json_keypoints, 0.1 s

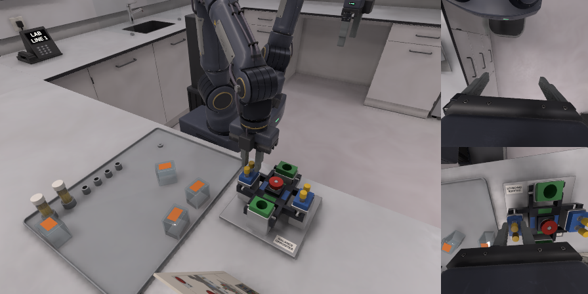R 328 -385 1020, 0 0 -100, 100 8 0, 26. L 356 125 1225, 0 0 -100, 0 100 0, 110. Base. Camera 584 -817 1471, -50 60 -62, 78 63 -2
{"right": {"points": [328.3, -385.2, 1139.6, 304.9, -386.8, 1019.7, 351.1, -383.0, 1019.6]}, "left": {"points": [356.1, 125.0, 1345.5, 355.9, 190.0, 1225.5, 355.9, 60.0, 1225.5]}, "base": [0.0, 0.0, 0.000]}

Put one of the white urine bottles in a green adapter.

{"right": {"points": [328.5, -385.9, 1148.4, 305.1, -387.5, 1028.4, 351.4, -383.7, 1028.3]}, "left": {"points": [356.0, 124.7, 1345.5, 355.9, 189.9, 1225.6, 355.9, 59.9, 1225.4]}, "base": [-0.1, -0.1, 0.000]}
